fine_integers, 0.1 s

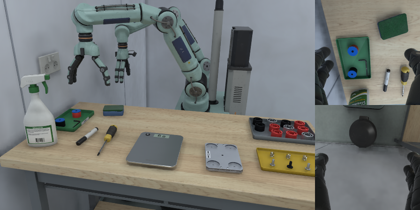R 527 71 70, 0 0 -100, 0 100 0, 152, tips 0 -92 177, 15 90 178, -15 90 178. L 522 552 172, 0 0 -100, -100 0 0, 149, tips 0 87 176, 15 -84 178, -15 -85 178. Camera -28 1621 496, 20 -91 -36, -98 -21 0
52703,7054,6992,-2,-31410,6,15230,0,-9176,17672,1517,9014,17823,-1517,9014,17823,52183,55204,17167,-22225,22180,-52,14887,0,8682,17602,1517,-8425,17771,-1517,-8484,17763

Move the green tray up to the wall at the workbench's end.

52689,7027,7017,-3,-31416,-1,15230,0,-9174,17672,1517,9011,17824,-1517,9011,17824,52087,55007,17226,-22286,22177,-36,14865,0,8728,17608,1517,-8356,17773,-1517,-8470,17765
